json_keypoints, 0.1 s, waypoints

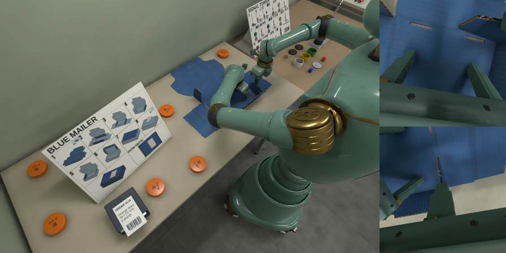R 410 -131 85, 0 0 -100, 0 -100 0, 0. L 461 -73 18, 0 -45 -89, -100 0 0, 89. Base. Camera 55 664 868, 41 -37 -83, -67 -74 1
{"right": {"points": [410.7, -130.7, 204.5, 410.3, -120.7, 84.5, 410.2, -140.7, 84.6]}, "left": {"points": [461.0, -19.0, 125.1, 406.5, -72.8, 17.8, 515.6, -72.9, 18.0]}, "base": [0.0, 0.0, 0.000]}

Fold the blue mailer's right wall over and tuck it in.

{"right": {"points": [420.5, -130.6, 225.9, 420.4, -120.5, 105.9, 420.4, -140.6, 105.9]}, "left": {"points": [460.6, -19.7, 117.6, 405.8, -72.4, 9.7, 515.2, -72.0, 9.5]}, "base": [0.0, -0.4, 0.000]}
